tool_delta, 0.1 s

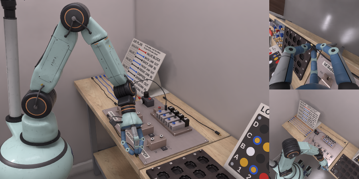R -7 672 831, 17 73 -66, -19 68 71, 16, tips 0 -19 146, 13 7 148, -13 7 148. Camera 755, -1 44 90, 100 2 0

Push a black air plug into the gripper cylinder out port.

R500499497500500500485t500500500i496500499m504500499
